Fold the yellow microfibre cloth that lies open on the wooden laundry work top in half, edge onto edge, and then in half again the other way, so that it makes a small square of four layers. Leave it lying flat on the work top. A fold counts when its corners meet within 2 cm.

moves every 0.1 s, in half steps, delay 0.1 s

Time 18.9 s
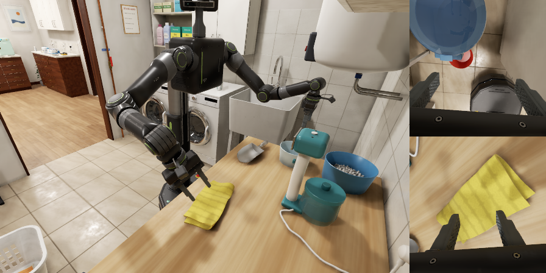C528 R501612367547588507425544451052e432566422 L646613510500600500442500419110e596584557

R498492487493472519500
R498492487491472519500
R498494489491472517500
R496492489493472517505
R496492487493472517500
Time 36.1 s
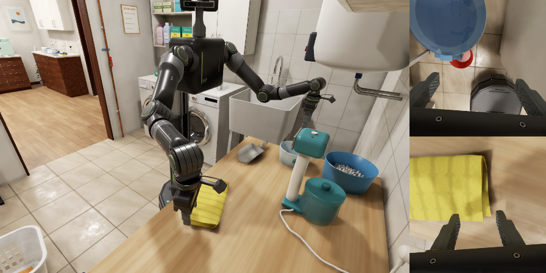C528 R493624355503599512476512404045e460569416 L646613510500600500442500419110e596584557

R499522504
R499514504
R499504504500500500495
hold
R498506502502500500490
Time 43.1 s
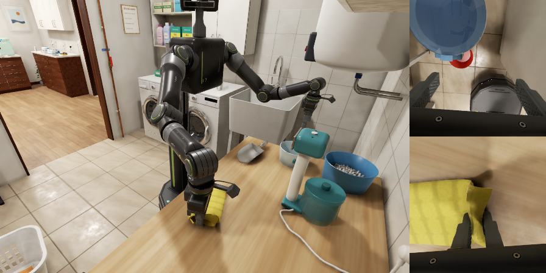C528 R501627355500600501476501403016e465573418 L646614510500600500442500419110e596584557

R502472521470500507500
R504468523468498507500 L499498506
R506468523468498507500
R506472525468500509500
R508476526468500509500
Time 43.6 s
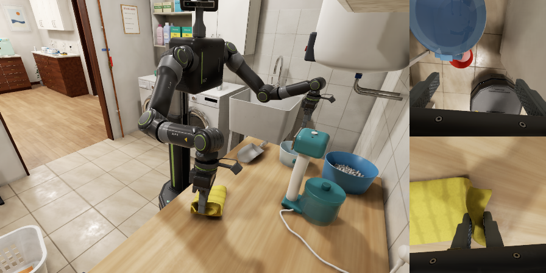C528 R502620359494597475478474406016e454580423 L646613510500600500442500419110e596584557

R507478528468500507500
R507480530468500507500
R507484532468500509500
R507488532468500509500
R510496536468500507500
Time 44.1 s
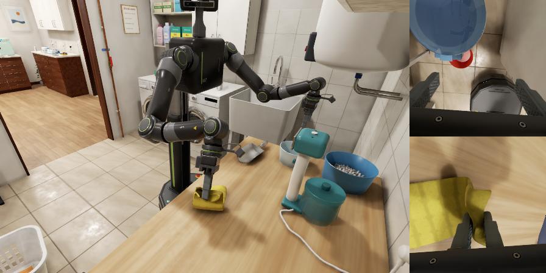C528 R505616367487584447481445419016e451589431 L646613510500600500442500419110e596584557

R511504541468500507500
R509510540468500509500
R510514538468500509500
R510522536473502505500
R506524534479502504500
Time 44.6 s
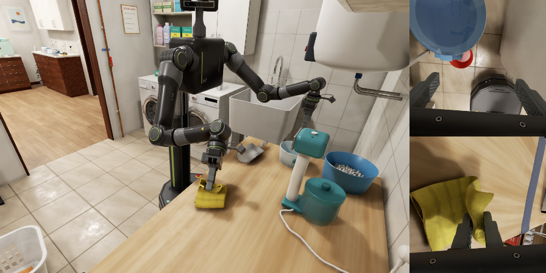C528 R508619377482564425485423438016e455605449 L646613510500600500442500419110e596584557

R502514521487500504500
hold
hold
hold
hold
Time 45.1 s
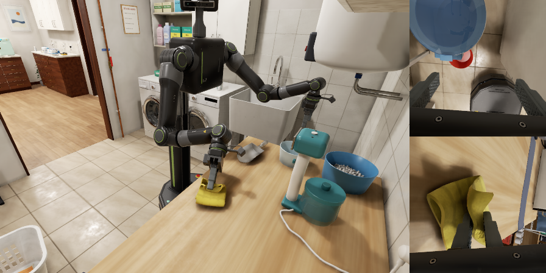C528 R508621380481557420487418444015e458611459 L646613510500600500442500419110e596584557

R500498502
R500500502
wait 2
R498498502
hold
R500496502500500500520
R500492502
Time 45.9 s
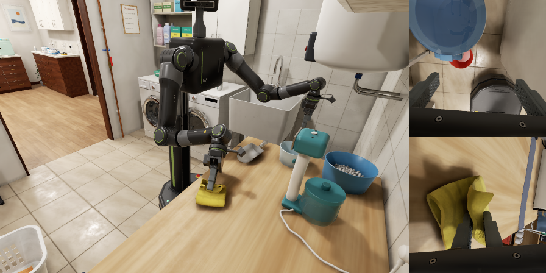C528 R508622380481557420487418444015e458611459 L646613510500600500442500419110e596584557

R500486502
hold
R499492506
R504482523
R507470540
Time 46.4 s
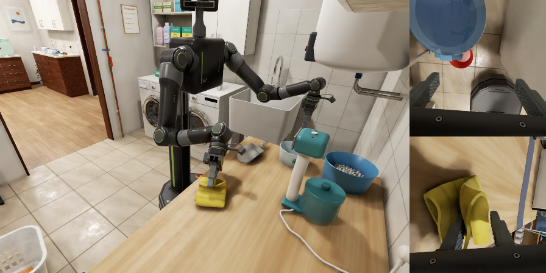C528 R509619382481558421487418444035e458611459 L646613510500600500442500419110e596584557

R505468541506500499500
R498474532513500496506
R495486517523500494500
R491496507532500493510
R488500500534500492500
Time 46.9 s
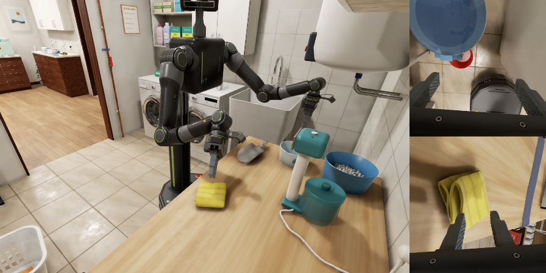C528 R509613389483568429484427434035e459610456 L646613510500600500442500419110e596584557

R488502500534500492513
R488502500534500492500
R486500500534500492504
R486500500536500492500
R488500498536500492504
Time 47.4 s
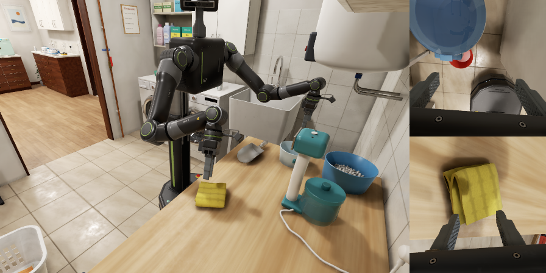C528 R506614388489588454480453414052e450597439 L646613510500600500442500419110e596584557

R488500500534500490500
R487498502534500490503
R487498502532500491500
R490496500525500494500
R494496501515500496500
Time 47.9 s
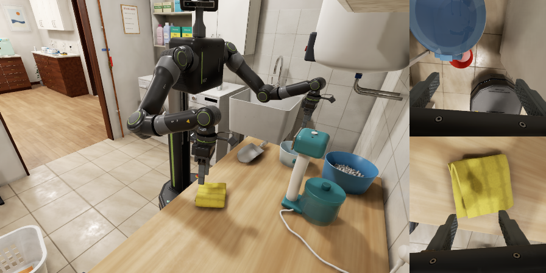C528 R502615387496599486477486404059e442581427 L646613510500600500442500419110e596584557

R497498504
hold
hold
R498516498500498500500
R497534491
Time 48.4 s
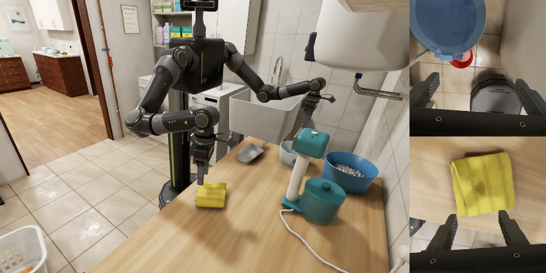C528 R502615387497599488477488403059e441580427 L646613510500600500442500419110e596584557

R499536494
R498532498
R500530502
R499528504498500500494
R499516504
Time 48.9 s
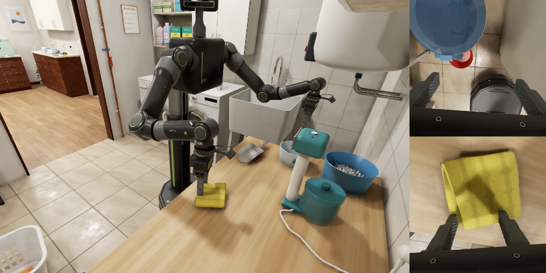C528 R502625385497599489477488403059e443585430 L646613510500600500442500419110e596584557

R499504504498500500490
R499502504496500501500
R497502504496500501490
R498502502496500501490
R498502502496500501490
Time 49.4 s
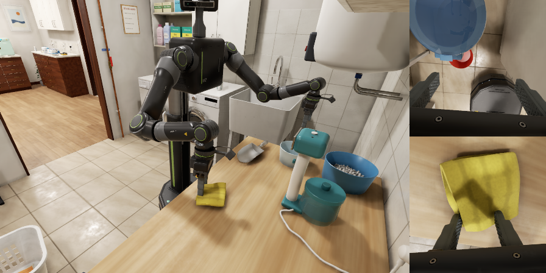C528 R502626385497599485478485404041e442587432 L646613510500600500442500419110e596584557

R500502502496500501500
R498502502496500501497
hold
hold
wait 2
R500498502
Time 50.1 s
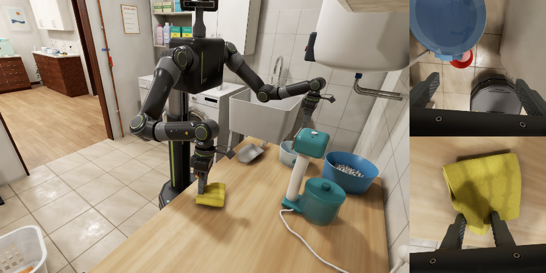C528 R502626385496598482478482404036e442588432 L646613510500600500442500419110e596584557

hold
hold
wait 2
R498502502
R498506502498500500500
hold
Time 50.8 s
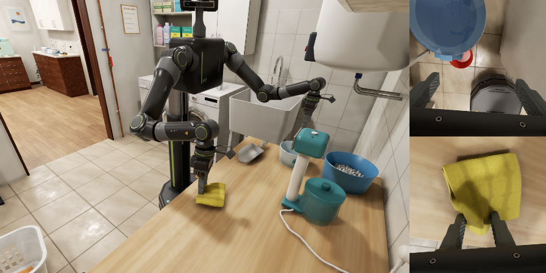C528 R502626385496598482478481404036e442588432 L646613510500600500442500419110e596584557

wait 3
R498504502
hold
hold
R498484502500500500504
R495466503500500500517
R494452509
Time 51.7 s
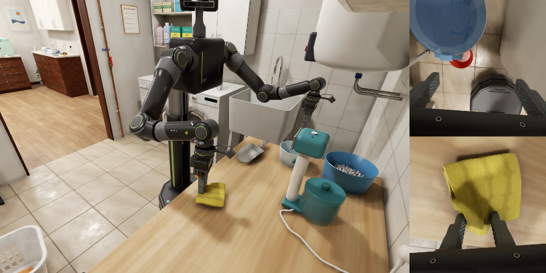C528 R502624385496598482478481404035e441586431 L646613510500600500442500419110e596584557

R493442519500500500540
R490426535500500500540
R487416542500500500540
R485420542500500500536
R488434536
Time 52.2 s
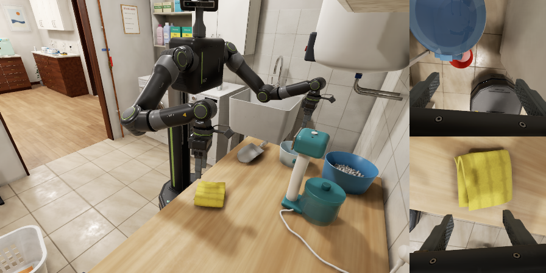C528 R499606392496598481478481404075e434573425 L646613510500600500442500419110e596584557

R492462521
R497486508
hold
hold
hold
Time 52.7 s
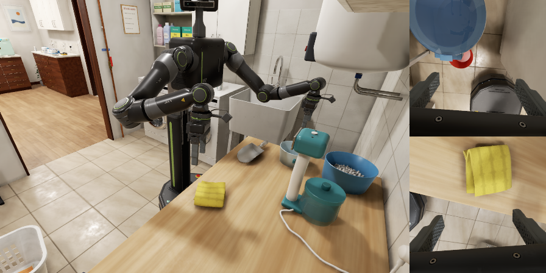C528 R498599396496598482478481404100e433569423 L646613510500600500442500419110e596584557

hold
R500508502502512498493
R500520500505524497484
R502526500507530497500
R502528500507532495476
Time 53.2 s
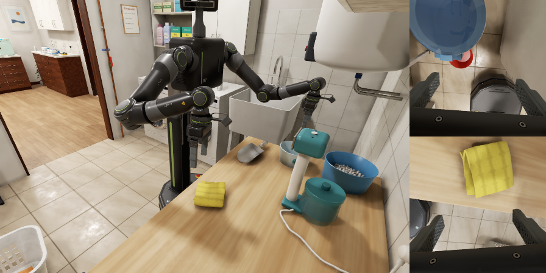C528 R498602395496599485467484407100e434571424 L646613510500600500442500419110e596584557

R502528502507532495500
R500528502507532495467
R502528500507532495500
R502528500507532495460
R502528500507532495500
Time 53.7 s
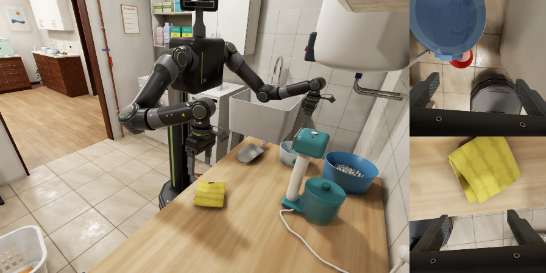C528 R499611395497600493439493421077e436576426 L646613510500600500442500419110e596584557

R502528500507532495480
R502524502505532495500
R502522502505528495500
R502530502503518496500
R502540502
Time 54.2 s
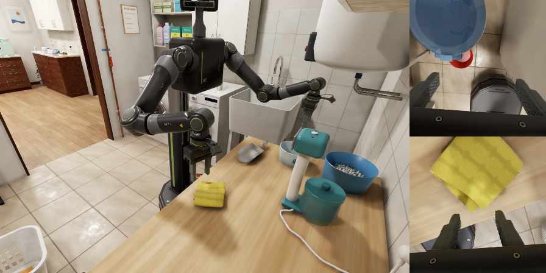C528 R500620394500600500419500442050e437581429 L646613510500600500442500419110e596584557

R500540502500502500500
R500532502
R500524502
R499518504
R497510504
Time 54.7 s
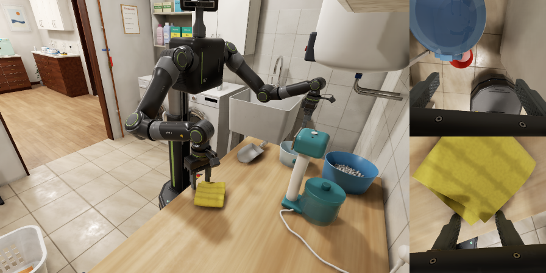C528 R500629394500600500418500443050e438586433 L646613510500600500442500419110e596584557

hold
hold
hold
R500502502500500500490
hold
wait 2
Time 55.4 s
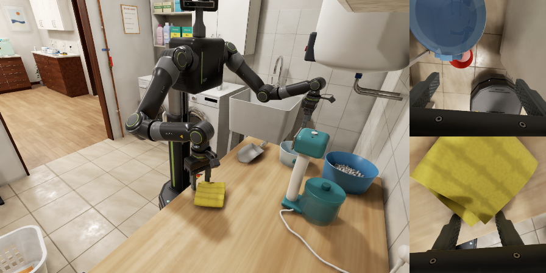C528 R500629394500600500418500443050e438586433 L646613510500600500442500419110e596584557

hold
hold
R498502502500500500494
hold
hold
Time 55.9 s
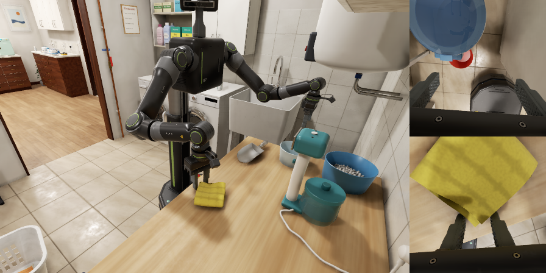C528 R500629394500600500418500442035e438586433 L646613510500600500442500419110e596584557

hold
R499502504500500500497
hold
hold
hold
R499502504500500500496
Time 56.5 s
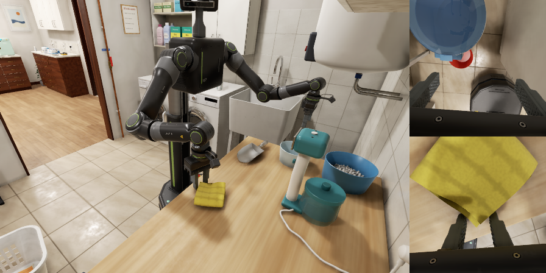C528 R500629394500600500418500442032e438586433 L646613510500600500442500419110e596584557

hold
hold
R498502502
R498502502500500500497
hold
hold
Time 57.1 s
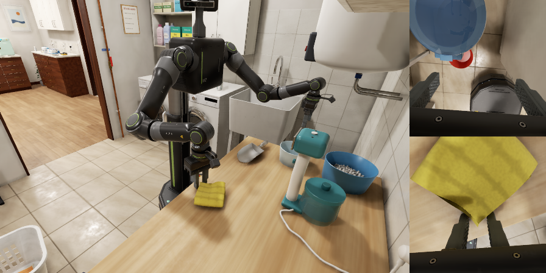C528 R500629394500600500418500442025e438586433 L646613510500600500442500419110e596584557

hold
hold
hold
R499502504500500500504
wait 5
R498502502500500500505
hold
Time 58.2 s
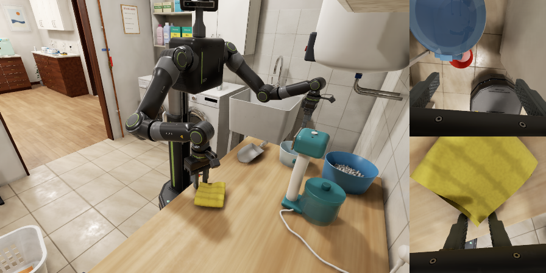C528 R500629394500600500418500442034e438586433 L646613510500600500442500419110e596584557

hold
hold
R500502502500500500516
hold
hold
hold
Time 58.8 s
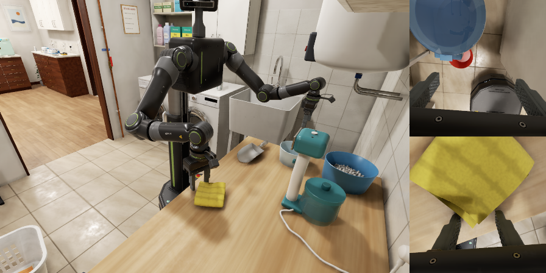C528 R499629394500600500418500443050e438586432 L646613510500600500442500419110e596584557

R503502505
hold
hold
R503480507500500500505 L500500502
R503458509500500500517
R496442513
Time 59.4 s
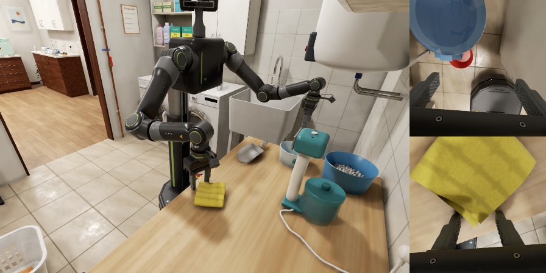C528 R500626394500600500418500443050e438584431 L646613510500600500442500419110e596584557

R490436523500500500536
R486428534 L497498504
R485422540500500500521
R485428538
R488440532 L499498504
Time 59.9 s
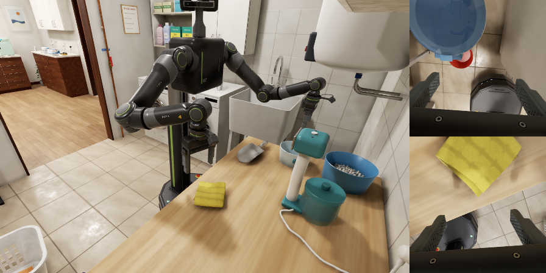C528 R497608402500600500418500442100e429570425 L646613510500600500441500419110e596584557

R494466521
hold
R500498502 L500500502
hold
hold
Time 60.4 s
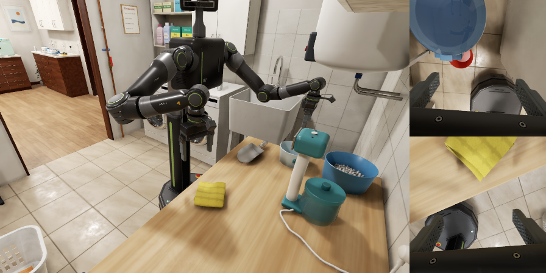C528 R496602405500600500418500443100e428565424 L646613510500600500442500419110e596584557

hold
hold
hold
hold
hold
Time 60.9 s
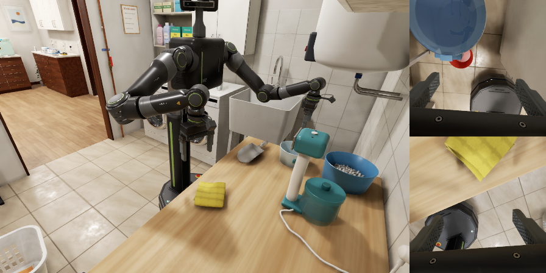C528 R496602405500600500418500442100e428565424 L646613510500600500442500419110e596584557

hold
hold
hold
hold
hold
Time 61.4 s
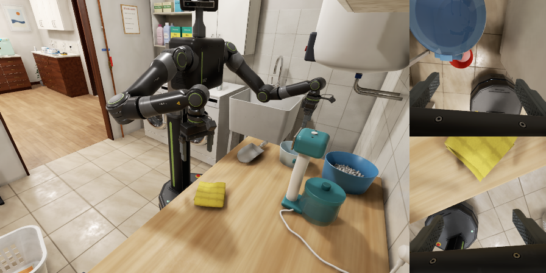C528 R496602405500600500418500442100e428565424 L646613510500600500442500419110e596584557

done
